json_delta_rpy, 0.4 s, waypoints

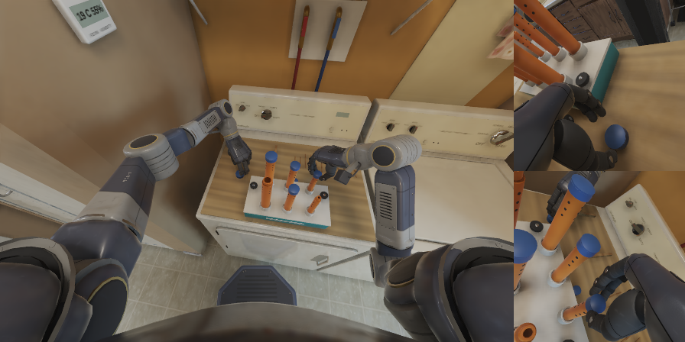R 422 -201 1098, 1 0 -100, 82 57 1, 17, tips 15 30 124, 23 62 125, 6 62 125, -10 43 56, -22 42 51. L 534 77 981, 0 0 -100, 81 58 0, 47, tips 15 -16 125, 23 -78 126, 6 -78 125, -10 -41 66, -21 -39 59. Base. Head 0 55. Camera 105 0 1569, 57 0 -82, 0 -100 0

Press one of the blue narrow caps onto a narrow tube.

{"right": {"position": {"x": -0.5, "y": -0.6, "z": 0.3}, "rotation": {"roll": -0.1, "pitch": 0.4, "yaw": 0.1}, "grip": 0.17, "thumb": {"thumb_x": 0.0, "thumb_y": -0.9, "thumb_z": 0.0}, "index": {"index_x": -0.4, "index_y": 1.0, "index_z": 0.1}, "middle": {"middle_x": -0.2, "middle_y": 1.0, "middle_z": 0.1}, "ring": {"ring_x": -0.1, "ring_y": 0.2, "ring_z": -0.1}, "little": {"little_x": 0.6, "little_y": -0.8, "little_z": 0.6}}, "left": {"position": {"x": 0.0, "y": -1.7, "z": -6.3}, "rotation": {"roll": 0.0, "pitch": -0.4, "yaw": 0.0}, "thumb": {"thumb_x": 0.1, "thumb_y": 0.0, "thumb_z": 0.0}, "index": {"index_x": 0.0, "index_y": -0.2, "index_z": 0.0}, "middle": {"middle_x": 0.0, "middle_y": -0.2, "middle_z": 0.0}, "ring": {"ring_x": -0.1, "ring_y": -0.5, "ring_z": -0.1}, "little": {"little_x": -0.6, "little_y": 0.2, "little_z": 0.2}}, "base": {"forward": 0.0, "left": -0.1, "turn_left": 0.0}, "head": {"pan": -0.1, "tilt": 0.0}}
